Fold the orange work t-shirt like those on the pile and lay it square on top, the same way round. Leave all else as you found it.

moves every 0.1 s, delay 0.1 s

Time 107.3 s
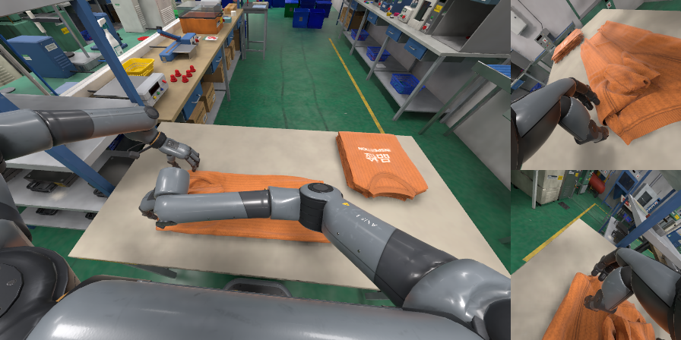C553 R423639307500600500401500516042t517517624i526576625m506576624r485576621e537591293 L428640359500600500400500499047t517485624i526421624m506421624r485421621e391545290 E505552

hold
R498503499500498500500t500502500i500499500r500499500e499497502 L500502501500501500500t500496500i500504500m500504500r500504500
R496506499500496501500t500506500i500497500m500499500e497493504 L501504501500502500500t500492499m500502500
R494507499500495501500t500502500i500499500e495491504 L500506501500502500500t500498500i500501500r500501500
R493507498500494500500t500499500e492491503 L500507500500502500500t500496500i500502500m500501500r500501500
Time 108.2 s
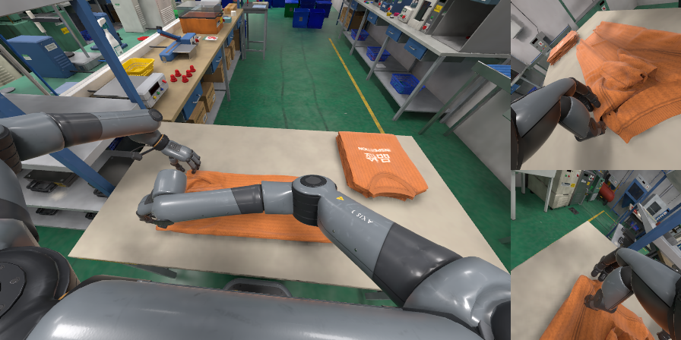C553 R419644306500600501400500503039t517519624i526574625m506575624r485575621e532585294 L429644360500600500400500504030t517473622i526428624m506426624r485428621e393548293 E505552

R493508499500495500500e489492499 L501507500
R494506499500495500500e490492499 L501505500500501500500
hold
L501500500501501500500
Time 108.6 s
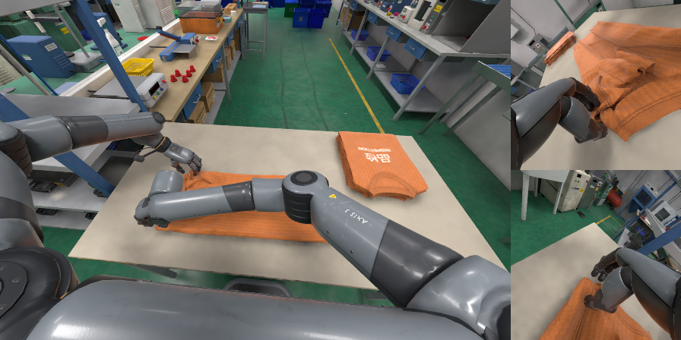C553 R416647305500600500400500494039t517519624i526575625m506575624r485575621e527581294 L429647360500600500400500507039t517481624i526426624m506425625r485425621e394550294 E505552

hold
hold
Li500499501
R500501499 L500501499
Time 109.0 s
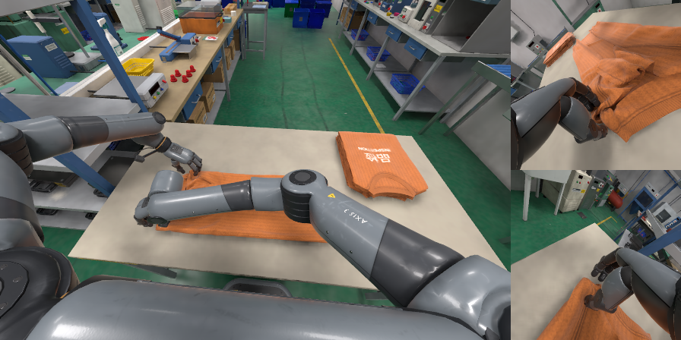C553 R416647305500600500400500494039t517519624i526575625m506575624r485575621e526581294 L429647360500600501400500508040t517481624i526425624m506425625r485425621e394550294 E505552

R500502499 L500502499
R500502500 L500503500
R500502500
R500503500 L500502500i500501500
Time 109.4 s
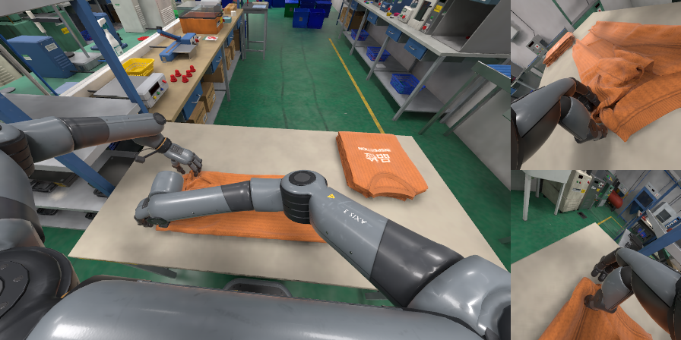C553 R416648305500600500400500494039t517519624i526575625m506575624r485575621e526581294 L429648360500600501400500508040t517481623i526425625m506425625r485425621e394550294 E505552

L500502500
R500502500 L500502500i500500499
R500502500
R500503500
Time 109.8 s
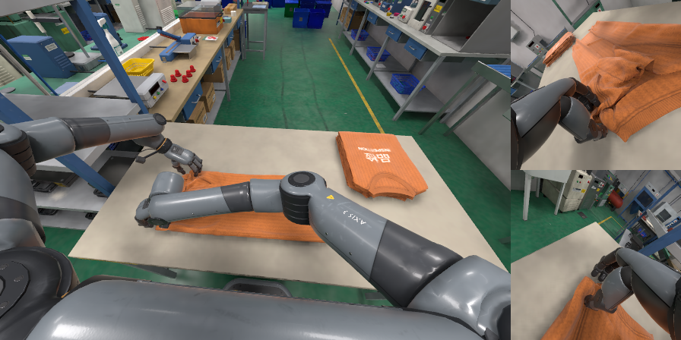C553 R416649305500600500400500494039t517519624i526575625m506575624r485575621e526582293 L429649360500600501400500508040t517481623i526425625m506425625r485425621e394551295 E505552

L500502500
R500502500
R500502500
R500502500
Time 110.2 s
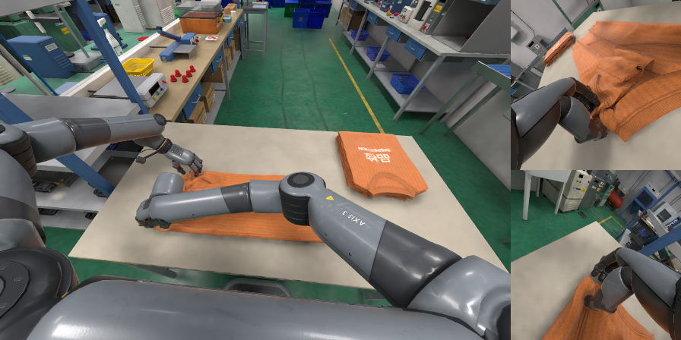C553 R416650305500600501400500494039t517519624i526575625m506575624r485575621e526582293 L429649360500600501400500508040t517481623i526425624m506425625r485425621e394551295 E505552

L499502500i500500501
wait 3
Rt500503500i500497500m500498500r500497500 L500502500t500497500i500503500m500503500r500503500
R502502501t500508500i499491500m500492500r501491500 L501502500t500492500i499506500m500509500r501508500
R503502501t500502500i500498500m500498500r501494500 L503502500t500490500m500510500r501510500
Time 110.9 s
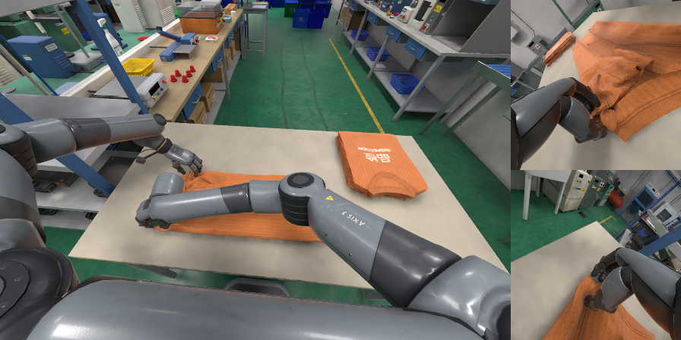C553 R416650305500600501400500494037t516519624i526573625m506574624r485573621e525582293 L429649360500600501400500508037t517480624i526427625m506427625r485427621e394551295 E505552

R504502501t501513498i500494499m500497500r500495500 L503502500t500496500i499506500m500506500r500505500
R504502501t502524493i499488496m500494498r500496500 L503502500t500496500i499506500m500504500r500504500
R503502501t503530490i499484495m500491497 L503502500t501496499i500504499m500502499r500505500
R502502500t503523492i499487496m500492498r500496500 L503502500t502484496i499509497m500505498r501506500
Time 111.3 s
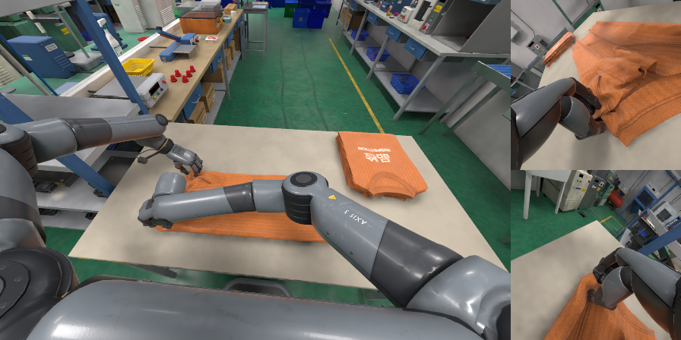C553 R417650305500600501400500494011t517537620i525561622m506567623r486566621e527582294 L431649360500600500400500508022t517473624i525434625m506436625r486435621e394551295 E505552

R502501500i499492498m500494499r500496500 Lt503475491i499514495m500508497r500505500
Rt502512496i499491498r500496500 Lt502481493
Rt501510497m500496500r500496500 Lt501492497i499507498m500504499r500502500
Rt501506498i499493498m500497500r500496500 Lt500499500i500503500m500501500r500502500
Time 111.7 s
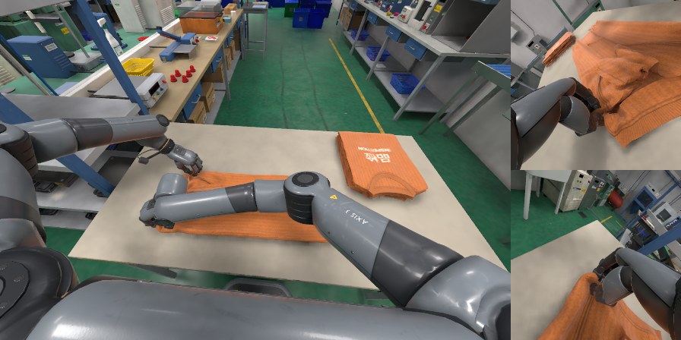C553 R418651305500600501400500494001t518543619i525560623m506561623r486562621e528583294 L432649360500600500400500508000t518457619i525441622m506442622r486441621e394551295 E505552

R500500500t500503500i499494499r500496500 Lt500502501i500502500r500502500
R501501500t501512496i499489497m500495499 L501502500t501493497i499507498m500504499r500502500
R503501500t502517493i499486495m500494498r500497499 L503502499t502483493i499512496m500507498r500502500
R505502501t502518492i499485495m500493498 L504501499
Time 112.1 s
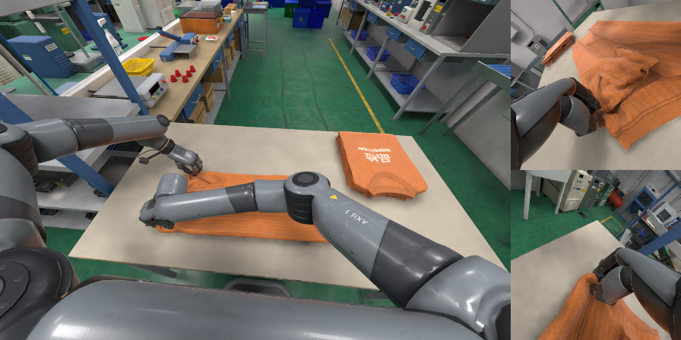C553 R418651305500600501400500494000t518543620i525559624m506560623r486558622e528583294 L432650360500600501400500508000t518458620i525442623m506443623r487443621e395551295 E505552

R505502501i499484494r500497499 L505501499t502482492i499512496m500506498r500502500
R503502500t502518491m500492497 L504502500t502482492m500506498r500502500
Rt502519491i499484494r500497500 L503502500t502482492i499513495m500506498r500502500
R502503500 Lt502481491i499513495r500502500
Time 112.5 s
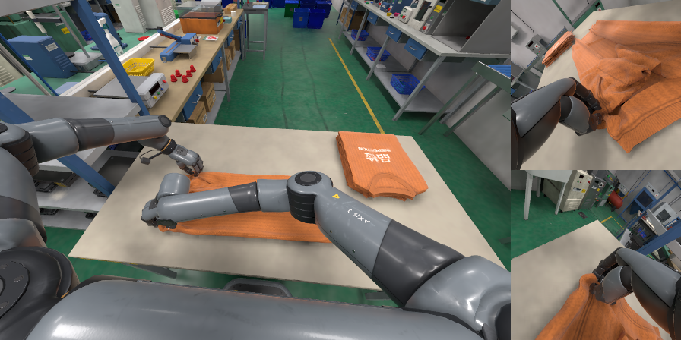C553 R419651305499600501400499494000t518543620i525559624m506560624r487556621e530583295 L433650360500600501400500508000t518458620i524443623m506445623r487446621e395551295 E505552

Ri499483494m500492497 Li499514495m500506498
R502502500
Rt503519491 Lt502480491r500501500
Rt503520491i499483493m500491497r500498500
Li499514494m500506497r500501500
Ri499482493 Lt502479490r500501500
Rr500498499 Lm500507497
Rt503521490m500491496
R501501501 L501501500
R501497501499500501500e501496503 L499497501499500500500
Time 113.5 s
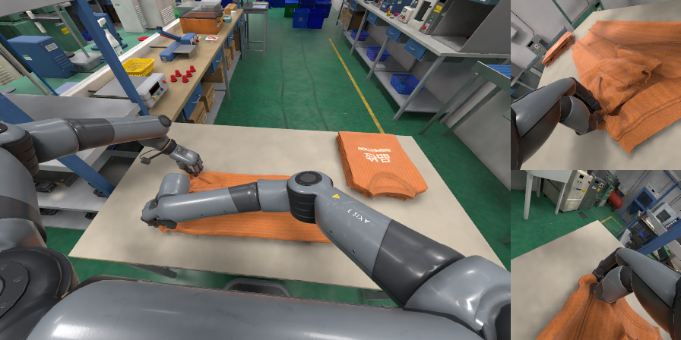C553 R419651305499600501400499494000t517543621i525559625m506559624r487553621e530583295 L433649360500600501400500508000t518458621i524443624m506446623r487448621e395551295 E505552

R500493500499500502500e503492505 L497493502
R499489500500500502500m500491496r500499500e503490506 L495489503i499515494
R498486499500500502500e503488507 L493487503
R499485499499500503500e505485509 L492486504r500501500
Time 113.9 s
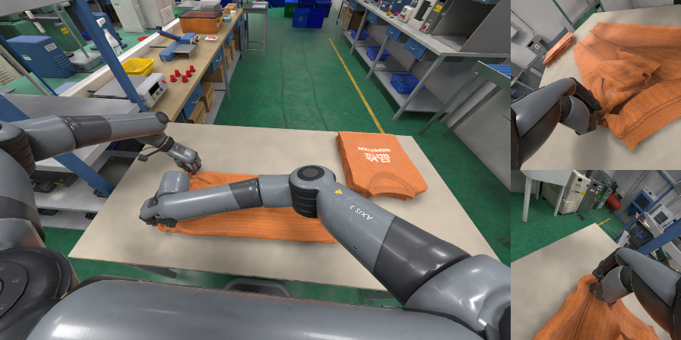C553 R419647305497600500400497494000t517543621i525559625m506559624r487553621e531580296 L431646360500600500400500508000t517457621i524443624m506446623r487448621e394550294 E505552

R500484499499500504500e506482510 L493485504
R500483500500500504500e507481509 L495484505
R501482500500500504500e507483508 L496483504
R502482500499500504500e508488507 L496483503
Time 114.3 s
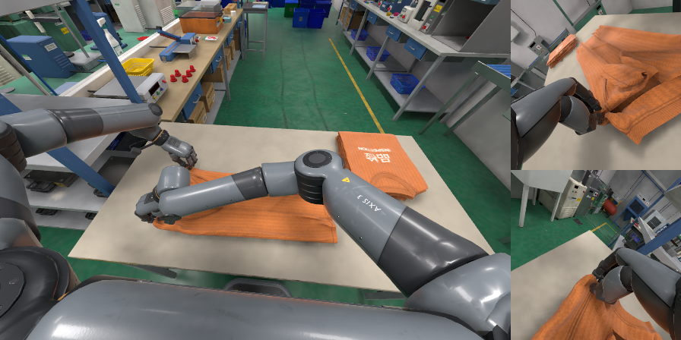C553 R419640305491600500401491494000t517543621i525559625m506559624r487552621e533573300 L429640362500600500400500508000t517457621i524443624m506446623r487449621e394547294 E505552

R502483500499500504500 L496484502
R502485500499500504500 L496485502
R502487500500500503500 L496486502
R501489499500500503500 L497488502
